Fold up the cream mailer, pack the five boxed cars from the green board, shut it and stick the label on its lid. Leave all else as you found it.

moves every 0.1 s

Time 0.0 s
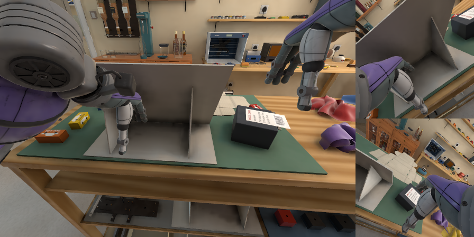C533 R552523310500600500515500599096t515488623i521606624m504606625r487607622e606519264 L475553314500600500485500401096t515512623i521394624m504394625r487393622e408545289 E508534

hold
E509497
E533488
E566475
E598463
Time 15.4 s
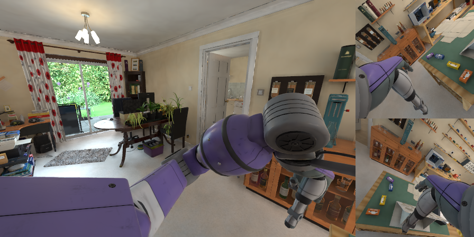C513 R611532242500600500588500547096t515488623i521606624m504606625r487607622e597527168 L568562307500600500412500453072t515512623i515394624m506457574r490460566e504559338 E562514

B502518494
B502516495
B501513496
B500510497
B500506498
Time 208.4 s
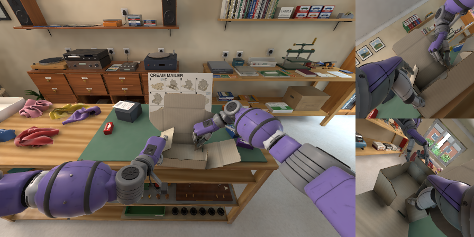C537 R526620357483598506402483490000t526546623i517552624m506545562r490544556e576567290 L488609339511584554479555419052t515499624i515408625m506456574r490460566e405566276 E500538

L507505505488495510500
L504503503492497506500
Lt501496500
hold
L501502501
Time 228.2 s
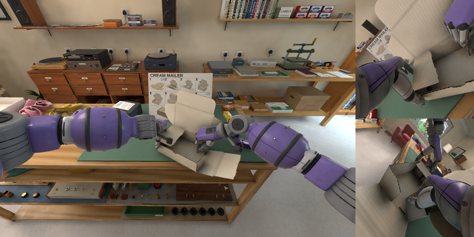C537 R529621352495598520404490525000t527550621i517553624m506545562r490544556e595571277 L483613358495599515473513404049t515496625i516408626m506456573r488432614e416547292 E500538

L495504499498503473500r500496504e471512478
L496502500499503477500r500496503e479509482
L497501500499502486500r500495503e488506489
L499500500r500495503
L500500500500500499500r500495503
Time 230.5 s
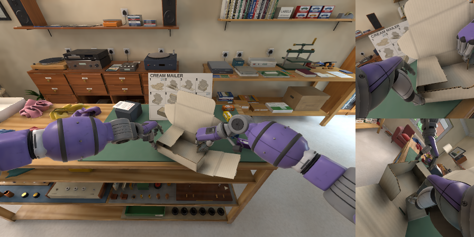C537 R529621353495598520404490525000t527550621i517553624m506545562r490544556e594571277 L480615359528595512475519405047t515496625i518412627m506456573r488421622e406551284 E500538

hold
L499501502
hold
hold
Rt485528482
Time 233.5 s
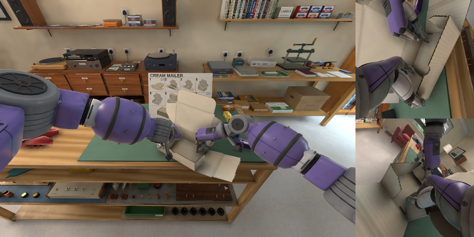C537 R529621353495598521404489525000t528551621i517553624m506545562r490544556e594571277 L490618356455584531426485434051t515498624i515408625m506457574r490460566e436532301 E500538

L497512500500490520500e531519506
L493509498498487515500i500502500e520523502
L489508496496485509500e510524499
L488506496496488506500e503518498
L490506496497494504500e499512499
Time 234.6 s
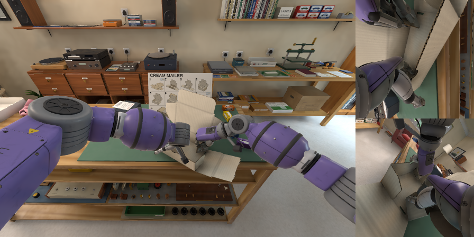C537 R529621353495598521404489525000t528551621i517553624m506545562r490544556e594571277 L485622352431571513449465421052t515498624i515405625m506457574r490460566e444544302 E500538

L493505501499498502500t501491501i500509502
Lt502485501
Lt502487500
hold
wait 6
Lt501490500
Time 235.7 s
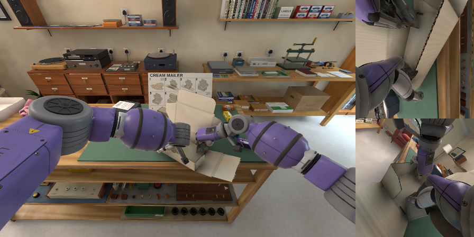C537 R529621353495598521404489525000t528551621i517553624m506545562r490544556e594571277 L485622352431571513449465421037t517483624i515405625m506457574r490460566e444544302 E500538

hold
hold
hold
Lt498497500
Lt497495499
L492506502t497493499
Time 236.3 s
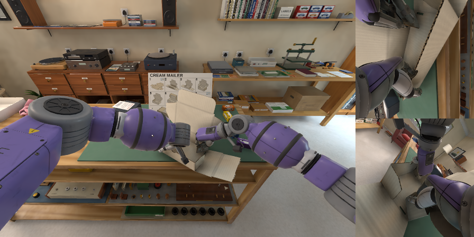C537 R529621353495598521404489525000t528551621i517553624m506545562r490544556e594571277 L485622352431571514449465421027t517472624i515405625m506457574r490460566e444544302 E500538

Lt498493498
Lt499494498
Lt500496498
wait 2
Lt499502503
Lt500500503
Lt500498503
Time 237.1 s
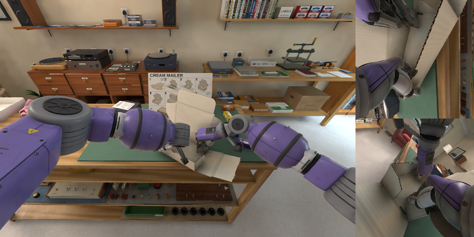C537 R529621353495598521404489525000t528551621i517553624m506545562r490544556e594571278 L485622352431571514449466421026t514472625i515404625m506457574r490460566e444544302 E500538

Lt502493501
Lt502489499
Lt502493497
hold
hold
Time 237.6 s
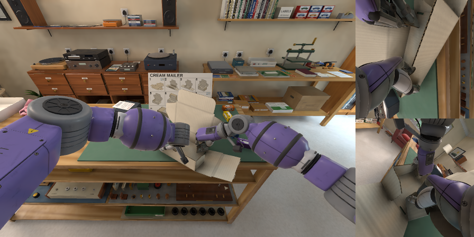C537 R529621353495598521404489525000t528551621i517553624m506545562r490544556e594571277 L485622352431571514449465421017t516463624i515406626m506457574r490460566e444544302 E500538

Lt499510500
Lt498514501
Lt498516500
Lt499508500
Lt500497500
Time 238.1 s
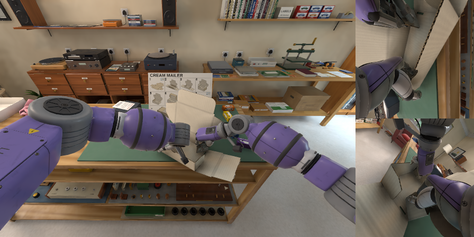C537 R529621353495598521404489525000t529551621i517553624m506545562r490544556e594571277 L485622352431571514449465421032t514479624i515406626m506457574r490460566e444544302 E500538

Lt501491501
Lt501491500
Lt501494500
Lt501492499
Lt502488498
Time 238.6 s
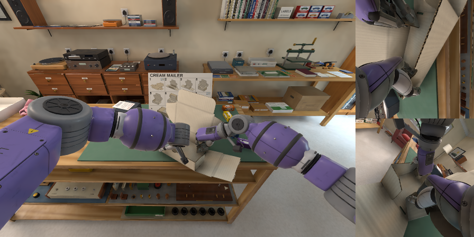C537 R529621353495598521404489525000t528551621i517553624m506545562r490544556e594571278 L485622352431571514449465421022t515468624i515406626m506457574r490460566e444544302 E500538

L494505502t501492498i500506501
L496502503501497500500t500502500i500502500
L498499503503496498500t499508501i500499500
L497496504504496496500t499508501i499498500
L497494504505496495500t500506501i498497500
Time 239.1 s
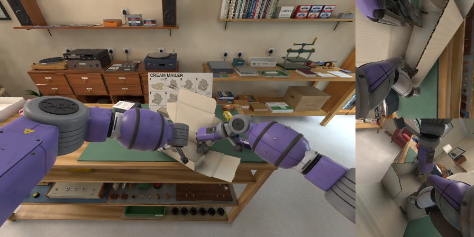C537 R529621352494598521404489525000t529551621i517553624m506545562r490544556e595571277 L485621352434574514451471418027t514471624i517403626m506457574r490460566e443544301 E500538

L496493503507497493500t500504500i497498500
L496492502507498491500t500509500i497495499
L497493501505499490500t500518500i499492497
L497493501504499491500t500522500i499492497
L498497501502499494500t501517500i500494498
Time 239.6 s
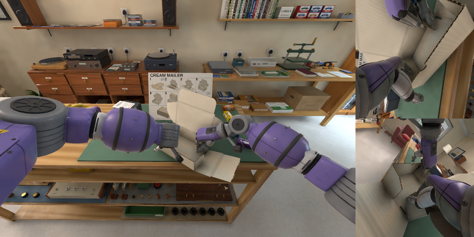C537 R529621352494598521404489525000t529551621i517553624m506545562r490544556e595571277 L484618353445581520450487415051t515492625i515396624m506457574r490460566e433543300 E500538

L500500501i499494498
hold
Lt500501500i500497499
hold
Li500499500
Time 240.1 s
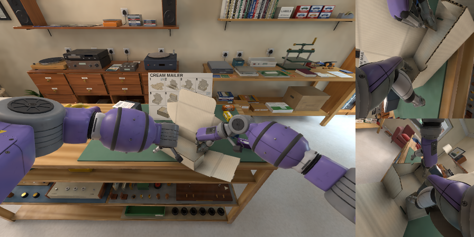C537 R529621352494598521404489525000t529551621i517553624m506545562r490544556e595571277 L484618353446582520450487414059t515498625i515391622m506457574r490460566e432543299 E500538

Li500501500
Li500502501
Li499503501
hold
Li499504501
hold
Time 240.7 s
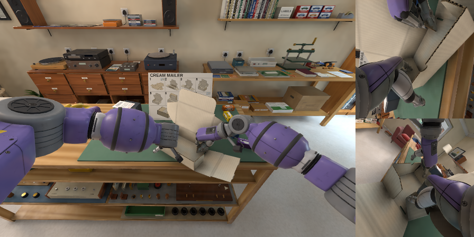C537 R529621352495598521404489525000t529551621i517553624m506545562r490544556e594571277 L484618353446582520450487414058t515498625i515392623m506457574r490460566e433543299 E500538

Li500504501
hold
Li500503501
L499501501i499504501
Li499506502
Li499507502
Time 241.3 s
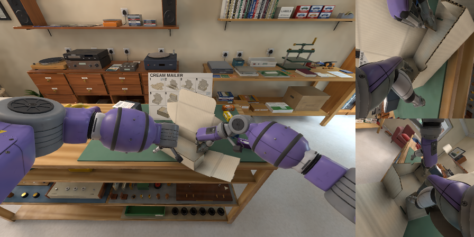C537 R529621352494598521404489525000t529551621i517553624m506545562r490544556e594571277 L484618353446582520450487415056t515498625i515397624m506457574r490460566e432543299 E500538

Li500507502
hold
Li500505501
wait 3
Li499503501
hold
hold
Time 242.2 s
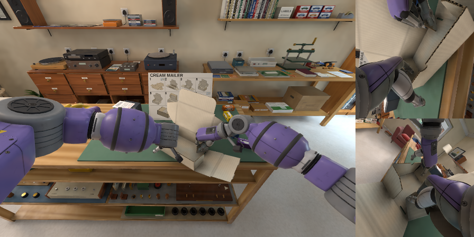C537 R529621352495598521404489525000t529551621i517553624m506545562r490544556e594571277 L484618353446582520450487415053t515498625i516403626m506457574r490460566e432543299 E500538

Li499502500
Li499501500
hold
Li499500500
hold
Li499499499
hold
Li499498499
hold
Li499499500
Li499500500
hold
hold
hold
Li500501500
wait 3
Li499502501
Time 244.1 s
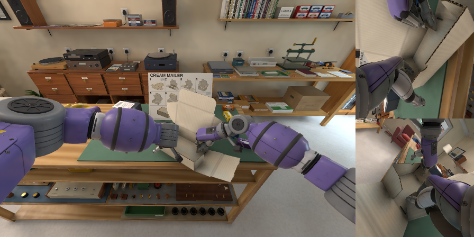C537 R529621352495598521404489525000t529551621i517553624m506545562r490544556e594571277 L484618353446582520450487414053t515498625i516403626m506457574r490460566e432543299 E500538

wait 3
Li499501500
Li499500500
hold
Li500499499
Li500498499
hold
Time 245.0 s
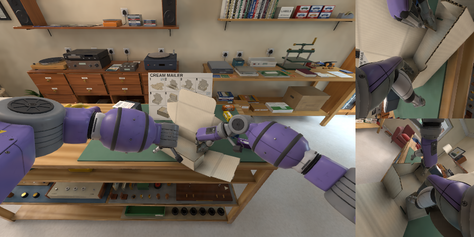C537 R529621352495598521404489525000t529551621i517553624m506545562r490544556e594571277 L484618353446582520450487414053t515498625i515403626m506457574r490460566e432543299 E500538

hold
hold
hold
Li499499500
hold
hold
hold
hold
hold
Li499498499
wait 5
Li499500500
hold
Li500501500
hold
hold
Li500501501
Li500502501
hold
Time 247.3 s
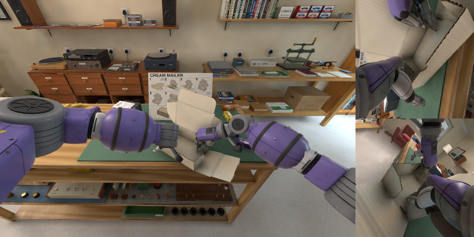C537 R529621352495598521404489525000t529551621i517553624m506545562r490544556e594571277 L484618353446582520450487414053t515498625i516403626m506457574r490460566e432543299 E500538

Li499502500
Li499501500
hold
Li499503501
L501500508498501495500t500494500i500507500
L502499517495502489500t500489500i500510500e492496498
L500497517493502484500t500490500i500506499
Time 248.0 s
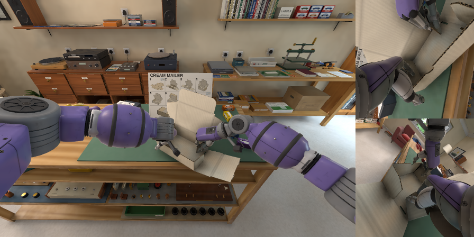C537 R529621352495598521404489525000t529551621i517553624m506545562r490544556e594571277 L485617356456588516447489416040t515490625i516413626m506457574r490460566e431542299 E500538

L497495510492502481500t500491500i499506499
L495496506491501480500t500493500i499507499
L495496506492501481500t500498500i499510500
L496498506492501482500t500498500i499504500
L497499505492500484500t499502500i499505500
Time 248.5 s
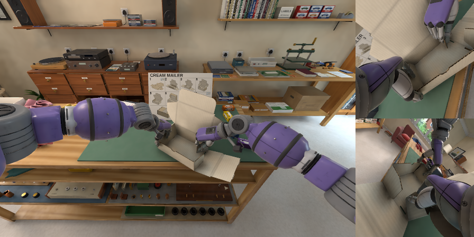C537 R529621352495598521404489525000t529551621i517553624m506545562r490544556e594571277 L484616359489599502441495419030t516485625i516422626m506457574r490460566e420543294 E500538

L498500504495499490500t500488498i500512498m500500499r500500499
Lt502470492i503528492m500500497r500500497
L499500502500500499500t503460487i504536487
Rt492529480i509462474 Lt502475492i502519493m500500497r500500497
Lt502489497i498505499m500500497r500500497
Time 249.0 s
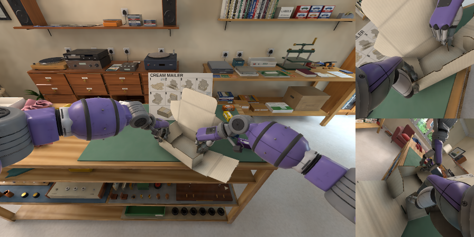C537 R530621352495598521404489525000t529551621i517553624m506545562r490544556e595571277 L484616359495600499442496419000t516462620i521449619m506457571r490459563e418544293 E500538

Lt500497500i494497502m500500497r500500497
Lt501502502i497493504m500500497r500500497
Lt501501501i498495503m500500497r500499497
Lt502500501m500500497
Lt500501501i499496502m500500497r500499498
